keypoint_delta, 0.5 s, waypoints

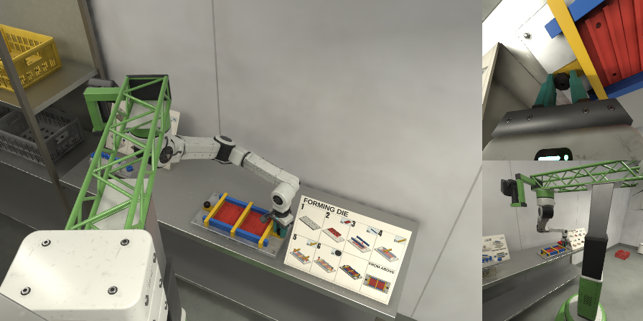R 145 1428 1188, 0 100 0, -66 0 75, 29. Base. Camera 1475, -1 65 76, 100 1 0

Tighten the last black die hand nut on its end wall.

R500499499463501518540501483
